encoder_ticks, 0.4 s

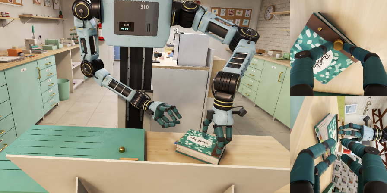R joints -10 3 -62 76 -135 -22 130, 299 187 69, 68 73 -12, 7 10 99, 9, tips 18 -13 131, 19 13 131, -19 13 131, -19 -13 131. L joints 51 59 -78 93 -112 69 45, 446 312 62, 0 0 -100, 99 15 0, 16, tips 16 15 131, 19 -17 131, -19 -56 131, -19 56 131. Torso joints 834. Base. Camera 1062 40 441, -94 2 -33, 0 100 4
1931,2077,1346,2917,515,1803,3523,9,18,-13,131,19,13,131,-19,13,131,-19,-13,131,2623,2715,1159,3104,774,2835,2559,16,16,15,131,19,-17,131,-19,-56,131,-19,56,131,834,0,0,2048

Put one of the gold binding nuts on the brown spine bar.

1931,2077,1345,2917,515,1802,3524,10,18,-13,131,19,12,131,-19,12,131,-19,-13,131,2652,2735,1109,3131,784,2814,2184,1,16,12,130,19,-12,130,-19,-56,132,-19,55,131,834,0,0,2048
